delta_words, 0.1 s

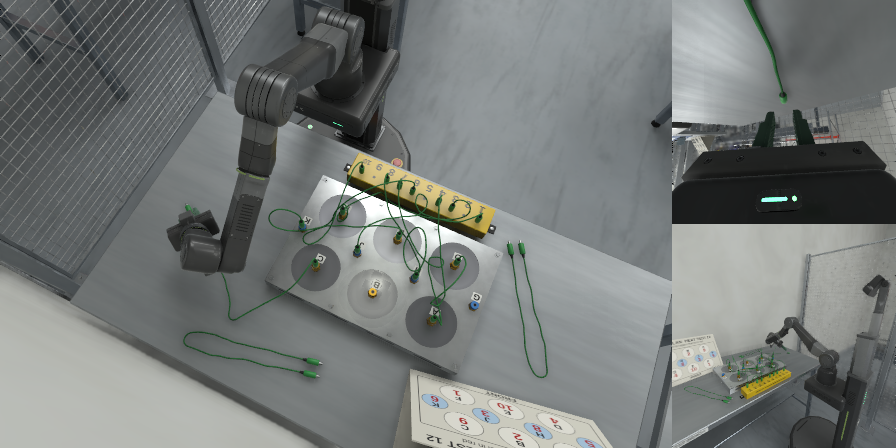R -374 1139 488, -35 65 68, -89 0 -46, 25. Base. Camera 1195, 0 93 38, 100 0 0

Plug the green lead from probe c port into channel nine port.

R left 5 down 8 away 10 tipaway 1 B500500500
